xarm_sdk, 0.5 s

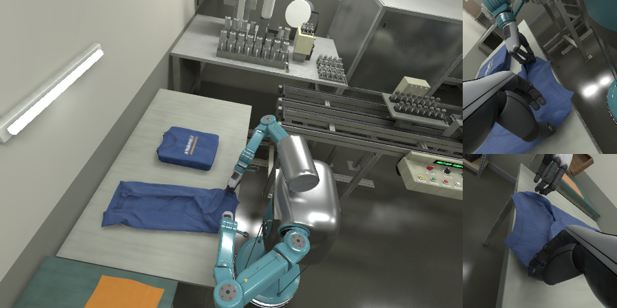R 348 -157 29, 0 0 -100, 49 87 0, 0, tips 15 38 125, 21 51 126, 3 47 124. L 345 81 61, 0 0 -100, -15 99 0, 35, tips 15 -22 124, 21 -72 125, 4 -72 125. Base. Camera 378 682 1219, 1 -69 -73, -98 -15 13
right.set_servo_cartesian([348.0, -156.8, 28.6, 179.8, 0.1, 150.8])
right.set_gripper_position(0)
right.move_thumb(14.8, 38.0, 124.8)
right.move_index(21.4, 50.8, 125.8)
right.move_middle(2.6, 47.0, 124.3)
left.set_servo_cartesian([344.5, 81.0, 61.0, 179.8, -0.1, -171.2])
left.set_gripper_position(310)
left.move_thumb(15.0, -21.7, 124.0)
left.move_index(21.3, -71.5, 125.2)
left.move_middle(4.2, -72.0, 125.1)
base.move(0.0, 0.0, 0.0)

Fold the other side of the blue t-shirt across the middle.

right.set_servo_cartesian([347.9, -156.8, 28.6, 179.8, 0.1, 150.8])
right.set_gripper_position(1)
right.move_thumb(18.8, 68.2, 110.4)
right.move_index(18.8, 30.2, 115.8)
right.move_middle(4.7, 39.8, 120.1)
left.set_servo_cartesian([341.8, 78.2, 48.4, 179.8, -0.1, -173.7])
left.set_gripper_position(313)
left.move_thumb(15.2, -21.5, 124.0)
left.move_index(21.3, -71.6, 125.2)
left.move_middle(4.3, -72.4, 125.0)
